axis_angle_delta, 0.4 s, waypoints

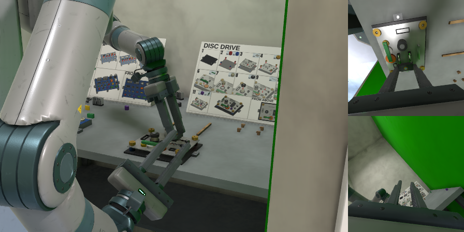R 221 -215 169, 81 36 46, 59 -43 -69, 30. L 383 83 64, 21 -28 -94, 81 59 0, 51. Base. Camera -197 -957 512, 46 83 -31, 88 -48 1

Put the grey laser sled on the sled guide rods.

right position: 0.0 0.0 0.0; rotation: -0.95 0.32 -0.03 0.1
left position: -0.1 0.2 -0.9; gripper: 4.1
base: 0.0 0.0 0.0
